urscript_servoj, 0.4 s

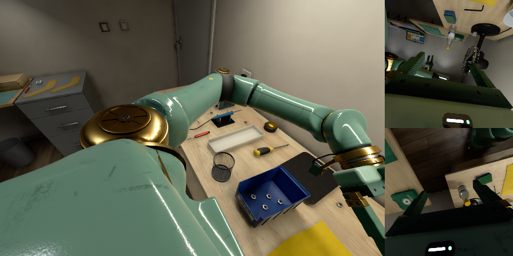R joints 105 12 69 110 26 130 7, 198 -576 340, 0 0 -100, 0 100 0, 110. L joints 87 41 -90 101 -47 49 -81, 432 -4 273, -17 -92 -36, 99 -16 -6, 110. Torso joints 405. Base. Head 68 42. Camera 76 77 569, 28 69 -67, 93 -37 0
servoj([1.8376, 0.2116, 1.2050, 1.9152, 0.4527, 2.2676, 0.1251]) # right
rq_move(0) # right
servoj([1.5147, 0.7077, -1.5750, 1.7616, -0.8239, 0.8617, -1.4107]) # left
rq_move(0) # left
set_torso([0.405])
set_base([0.000, 0.000, 0.0000])
set_head([1.1884, 0.7316])

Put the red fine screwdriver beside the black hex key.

servoj([1.8345, 0.2115, 1.2061, 1.9170, 0.4561, 2.2667, 0.1249]) # right
servoj([1.2037, 1.0002, -1.3851, 1.7757, -0.2853, 0.4086, -0.9165]) # left
set_torso([0.406])
set_base([0.000, 0.000, 0.0001])
